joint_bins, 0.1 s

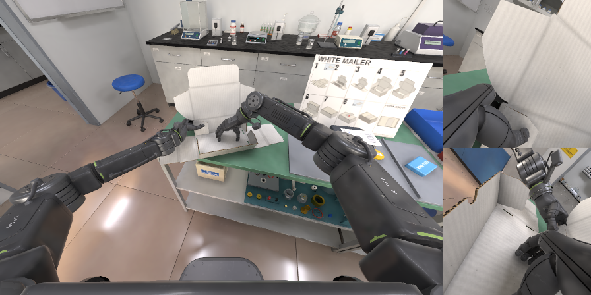R joints 74 21 -75 63 102 -67 -55, 590 -30 814, 1 1 -100, 2 100 1, 65, tips 13 1 104, 17 78 105, 3 79 105, -11 79 102, -23 79 90. L joints 55 43 -72 94 -2 -21 149, 646 88 852, 38 -88 -29, -92 -40 0, 7, tips 13 -30 103, 17 -54 104, 3 -45 105, -10 -47 102, -23 -49 91. Torso joints 604. Base. Head 0 48. Camera 129 0 1272, 67 0 -74, 0 -100 0

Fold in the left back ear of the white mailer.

128 128 128 128 128 128 128 159 128 129 129 128 128 128 128 128 128 128 128 128 128 128 128 123 126 134 126 125 130 127 26 128 130 129 128 127 128 127 126 129 128 128 128 128 128 128 127 128 128 128 128 128
